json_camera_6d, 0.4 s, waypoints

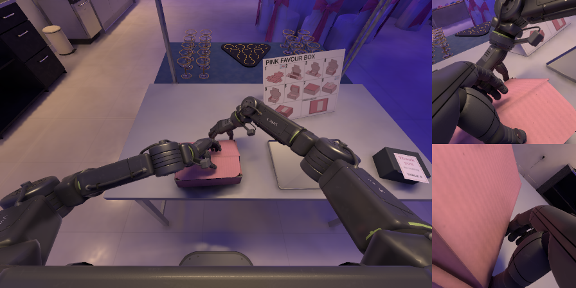R 23 -15 727, -7 60 80, -100 -3 -6, 61, tips 12 3 105, 17 76 106, 4 76 105, -10 77 102, -23 78 90. L 1 44 557, 48 53 70, -19 84 -50, 52, tips 12 -8 105, 18 -72 105, 3 -72 105, -11 -72 102, -23 -74 92. Base. Head 0 53. Camera 1415, 0 -60 -80
{"right": {"position": [0.023, -0.015, 0.727], "rotation": [0.018, 0.798, -0.603, -0.998, -0.027, -0.065], "gripper": 0.061, "thumb": [0.012, 0.003, 0.105], "index": [0.017, 0.076, 0.106], "middle": [0.004, 0.076, 0.105], "ring": [-0.010, 0.077, 0.102], "little": [-0.023, 0.078, 0.090]}, "left": {"position": [0.001, 0.044, 0.557], "rotation": [0.856, -0.110, -0.505, -0.188, 0.844, -0.503], "gripper": 0.052, "thumb": [0.012, -0.008, 0.105], "index": [0.018, -0.072, 0.105], "middle": [0.003, -0.072, 0.105], "ring": [-0.011, -0.072, 0.102], "little": [-0.023, -0.074, 0.092]}, "base": [0.000, 0.000, 0.000], "head": [0.000, 0.924]}

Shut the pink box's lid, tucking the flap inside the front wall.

{"right": {"position": [0.023, -0.015, 0.727], "rotation": [0.018, 0.798, -0.602, -0.998, -0.026, -0.065], "gripper": 0.061, "thumb": [0.013, 0.003, 0.105], "index": [0.018, 0.076, 0.106], "middle": [0.004, 0.076, 0.105], "ring": [-0.010, 0.077, 0.102], "little": [-0.023, 0.078, 0.091]}, "left": {"position": [0.002, 0.048, 0.554], "rotation": [0.858, -0.081, -0.507, -0.189, 0.869, -0.458], "gripper": 0.052, "thumb": [0.012, -0.008, 0.105], "index": [0.018, -0.073, 0.105], "middle": [0.004, -0.072, 0.105], "ring": [-0.010, -0.072, 0.102], "little": [-0.023, -0.074, 0.092]}, "base": [0.000, 0.000, 0.000], "head": [0.001, 0.923]}
